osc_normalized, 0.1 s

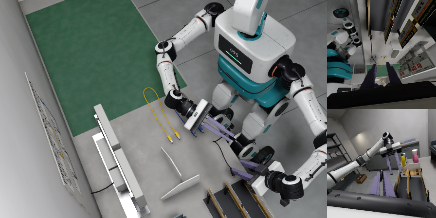R 430 279 300, -31 93 -22, 87 17 -47, 11. L 465 379 240, 7 -75 -66, 100 10 0, 36. Base. Camera 933 684 1522, -27 -46 -85, -79 60 -8

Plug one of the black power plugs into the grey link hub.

[-0.009, -0.001, 0.095, 0.024, 0.030, 0.017, 1.00, -0.003, -0.003, -0.003, 0.000, 0.000, 0.000, 0.44, 0.000, 0.000, 0.000]
